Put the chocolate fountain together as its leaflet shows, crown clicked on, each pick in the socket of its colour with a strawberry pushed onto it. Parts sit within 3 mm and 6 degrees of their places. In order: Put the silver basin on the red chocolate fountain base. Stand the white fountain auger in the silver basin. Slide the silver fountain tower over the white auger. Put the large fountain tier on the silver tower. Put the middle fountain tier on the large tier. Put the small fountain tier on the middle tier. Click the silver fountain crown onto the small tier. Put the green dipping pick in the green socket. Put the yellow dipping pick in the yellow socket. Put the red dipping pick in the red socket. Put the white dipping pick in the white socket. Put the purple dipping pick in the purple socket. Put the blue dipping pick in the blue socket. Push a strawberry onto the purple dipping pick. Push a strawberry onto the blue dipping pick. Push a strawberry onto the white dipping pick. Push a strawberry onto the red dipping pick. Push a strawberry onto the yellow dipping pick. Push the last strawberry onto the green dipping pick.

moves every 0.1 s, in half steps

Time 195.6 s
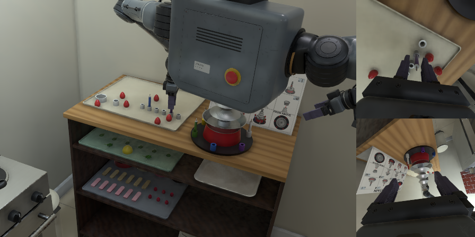C528 R628651550442564550435500424094e676555456 L500702641500600500483500402032e451582615

L501500496
hold
hold
hold
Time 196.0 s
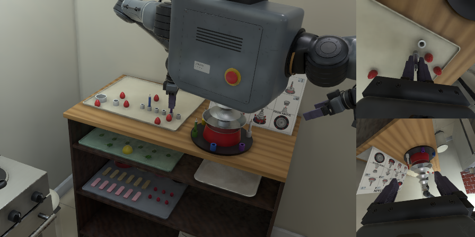C528 R628651550442564550435500424094e676555456 L500702641500600500483500402011e451582615

hold
hold
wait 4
L500488500
L500472500
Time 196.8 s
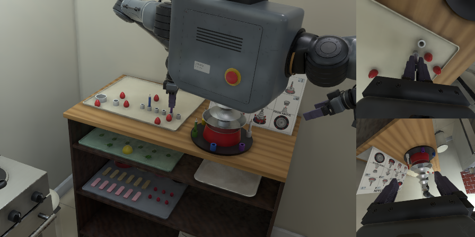C528 R628651550442564550435500424094e676555456 L501701641500600500483500402011e451582614

L499458498
L498448489498502500500e480476489
L499444469498504501500
L503450447500508502500
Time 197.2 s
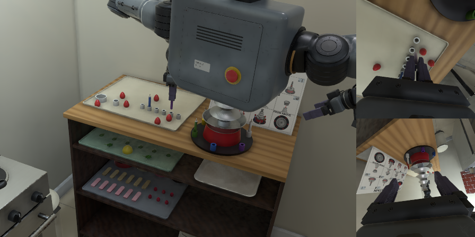C528 R628651550442564550435500424094e676555457 L500688636500600500480500402011e446577612

L505470427500512500500
L512490418500514500500
L515500413500516500500
L518502410500518500500
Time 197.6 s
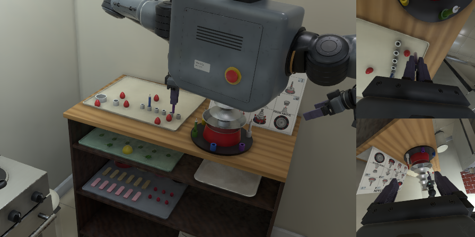C528 R628651550442564550435500424094e676555457 L503686620500600500471501404011e441577608

L514502409498518500500
L513502411498518500500
L519500412500518500500
L529498414500518500500
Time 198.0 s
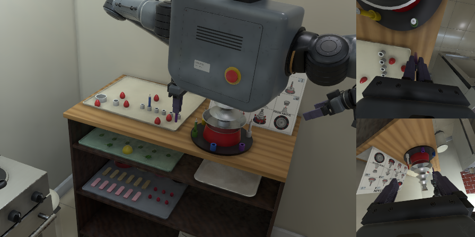C528 R628651550442564550435500424094e676555457 L507686598500600500456500410011e443579609

L540502421498520500500
L547504425498524500500
L551504426500526500500
L554504429500524500500
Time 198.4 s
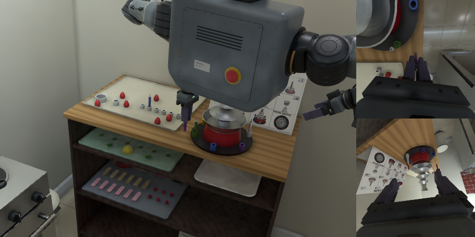C528 R628651550442564550435500424094e676555457 L516687583500600500443500418011e459584618

L559504436500522500500
L565504444500522500500
L571502451500518500500e639518519
L576500459500514500500e642504510
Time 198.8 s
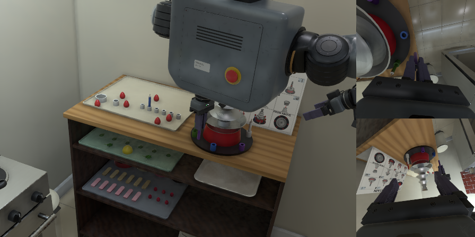C528 R628651550442564550435500424094e676555457 L532687569500600500430501429011e487591624

L577498463500512500500e630504499
L577496463498512500500
L580496474498512500500
L583498487500510500500e587488480
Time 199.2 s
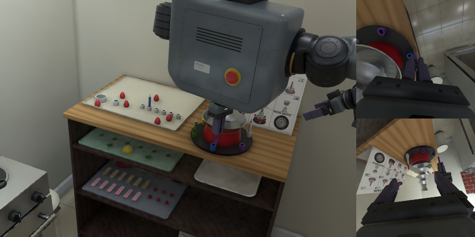C528 R628651550442564550435500424094e676555456 L547687563500600500424500435011e512592623

L587500498500508500500e577480481
L586500509500506500500
L585498525500506500500
L580500536
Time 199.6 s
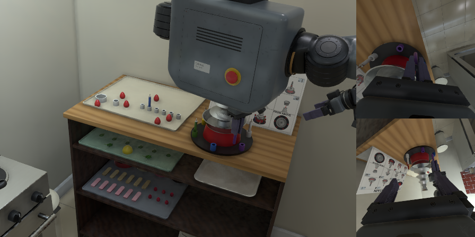C528 R628651550442564550435500424094e676555457 L568687566500600500420500439011e526588619

L564504542500502498500
L542508541
L523514534
L511518523
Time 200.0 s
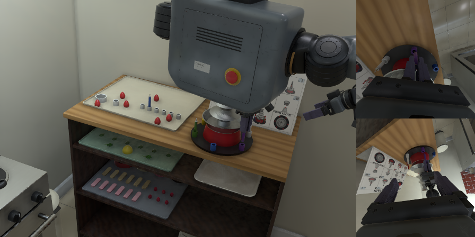C528 R628651550442564550435500424094e676555457 L577689574500600500420500440011e528588618

L504512509
L500504502
hold
hold
L500504498
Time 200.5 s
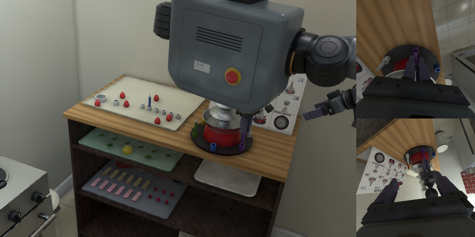C528 R628651550442564550435500424094e676555457 L577690575501600500420500440011e527589618

L500506498
L500510498
L502512499
L500512498
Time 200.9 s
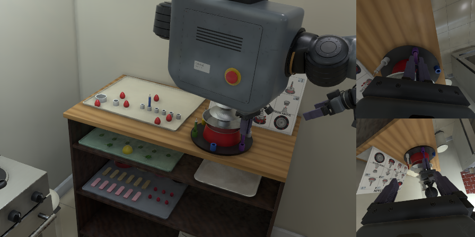C528 R628651550442564550435500424094e676555457 L577693574500600500420500440011e528590618

L500510500
L500510500
L500508500
L500506498
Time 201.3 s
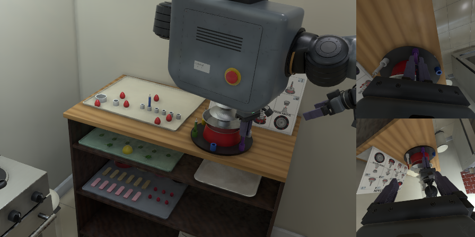C528 R628651550442564550435500424094e676555457 L577695574500600500420501440011e528591617

hold
hold
hold
L500510498
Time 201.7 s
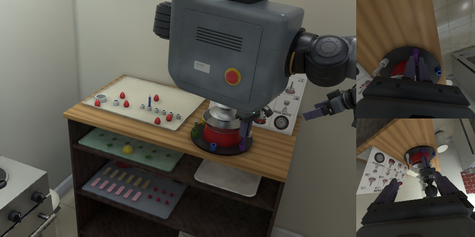C528 R628651550442564550435500424094e676555457 L577695574500600501420501440011e528592617

L501518496
L501522496
L500520498
L500516498
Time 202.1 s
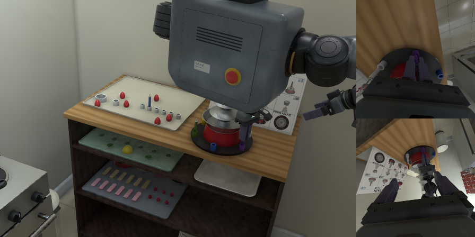C528 R628651550442564550435500424094e676555457 L577700574500600500420501440011e529594616

L499512498
L499508498
L499508498
L499510498
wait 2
L499506498500500502521
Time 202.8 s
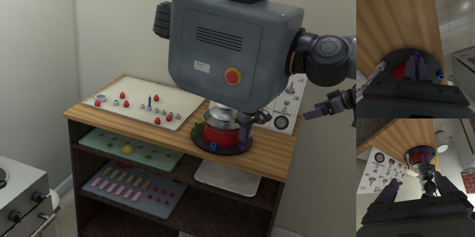C528 R628651550442564550435500424094e676555457 L577700574501600500420501440011e529595616

L499502498
hold
L499502498498500500500
hold
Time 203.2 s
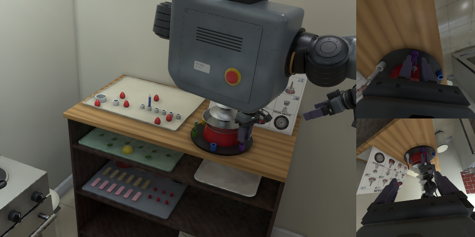C528 R628651550442564550435500424094e676555457 L577700574500600500420500440031e529595616

hold
hold
hold
hold
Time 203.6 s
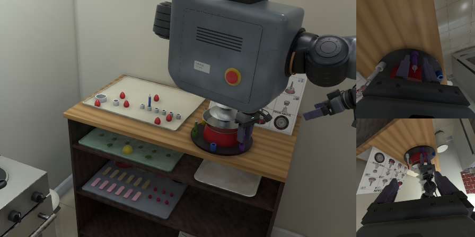C528 R628651550442564550435500424094e676555457 L577700574500600500420500440032e529595616

L500486500
L500470500
L499456498
L494450492
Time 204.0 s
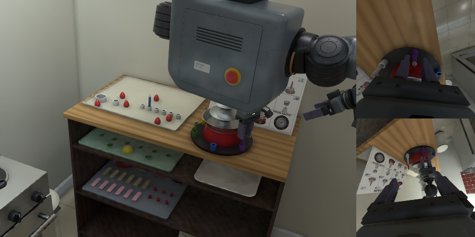C528 R628651550442564550435500424094e676555457 L577694574500600500420500440032e528592617

L473454475
L451466457502500500500
L432482457
L422494467500498500500
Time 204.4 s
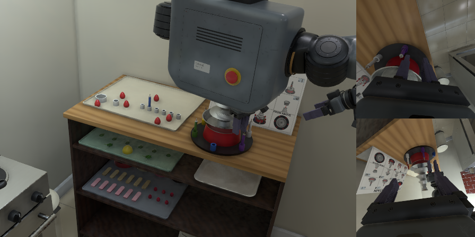C528 R628651550442564550435500424094e676555457 L567687566501600501420501440032e526589619

L414498481500494500500
L411498493500494502500
L410502505500492502500e434498519
L414504514500490500500e419496520
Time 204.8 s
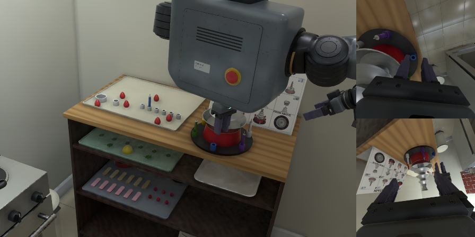C528 R628651550442564550435500424094e676555457 L551686564500600500423500437032e514589623

L417504527500488500500e403492518
L421502538500484500500
L422500541500484500500
L425498539500484502500
